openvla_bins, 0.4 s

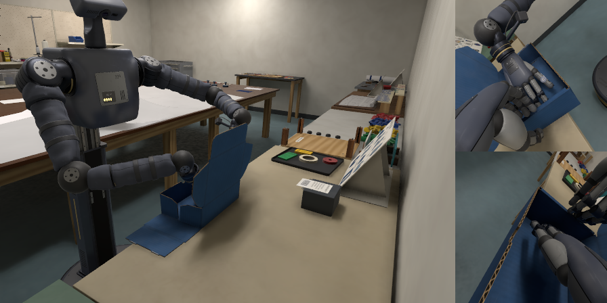R -103 190 1080, -4 95 31, 57 -23 79, 29, tips 56 104 75, 27 144 97, 4 152 103, -18 145 97, -39 120 88. L -18 73 1151, -4 95 29, 53 -23 81, 29, tips 15 -24 125, 21 -68 125, 4 -67 123, -12 -71 122, -27 -72 110. Base. Camera 1347, 3 -94 -34

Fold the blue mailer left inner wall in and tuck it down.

126 129 124 128 128 128 86 128 128 128 128 128 128 128 130 126 128 128 128 128 128 128 128 121 125 128 128 128 126 128 128 128 129 127 128 127 127 127 128 128 128 128 128 128 128 128 128
